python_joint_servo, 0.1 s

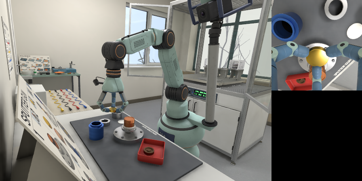R joints -11 15 83 -3 71 -167, 495 86 107, 0 -1 -100, -100 4 0, 32, tips 0 -23 133, 21 13 132, -21 12 132. Torso joints 149. Base. Camera 811 653 351, -59 -77 -23, -80 60 5
arm.servo_j([-0.184, 0.263, 1.440, -0.048, 1.246, -2.910])
arm.gripper.move(0.032)
arm.move_thumb(0.000, -0.023, 0.133)
arm.move_index(0.021, 0.013, 0.132)
arm.move_middle(-0.021, 0.012, 0.132)
torso.move(0.149)
base.move(0.000, 0.000, 0.000)

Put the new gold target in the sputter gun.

arm.servo_j([-0.280, 0.232, 1.496, -0.060, 1.231, -2.903])
arm.gripper.move(0.018)
arm.move_thumb(0.000, -0.016, 0.129)
arm.move_index(0.012, 0.007, 0.127)
arm.move_middle(-0.012, 0.007, 0.127)
